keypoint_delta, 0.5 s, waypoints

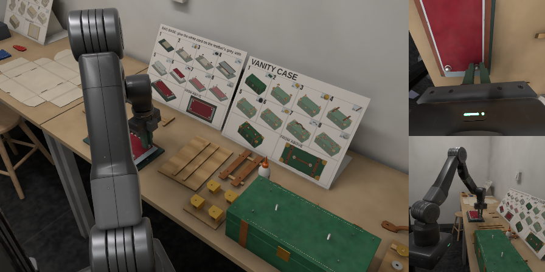R -195 793 921, 0 100 0, 58 0 81, 12. Base. Camera 834, 0 64 77, 100 0 0

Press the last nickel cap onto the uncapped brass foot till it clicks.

R500501500489499485510499514
